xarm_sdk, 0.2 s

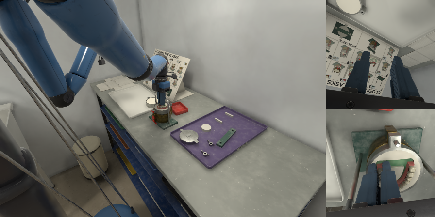R 540 112 110, -9 -5 -100, 1 -100 5, 9. L 466 357 291, 54 19 -82, -32 95 1, 34. Base. Camera -2 -529 580, 56 65 -52, 73 -68 -6
right.set_servo_cartesian([540.2, 112.5, 109.8, 177.2, 5.0, 0.2])
right.set_gripper_position(77)
left.set_servo_cartesian([466.1, 356.7, 290.6, 179.0, 34.7, -162.1])
left.set_gripper_position(304)
base.move(0.0, 0.0, 0.0)

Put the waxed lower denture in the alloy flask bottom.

right.set_servo_cartesian([540.4, 112.5, 109.5, 177.2, 4.9, 0.2])
right.set_gripper_position(213)
left.set_servo_cartesian([466.2, 356.7, 290.6, 179.0, 34.7, -162.1])
base.move(0.0, -0.1, 0.0)
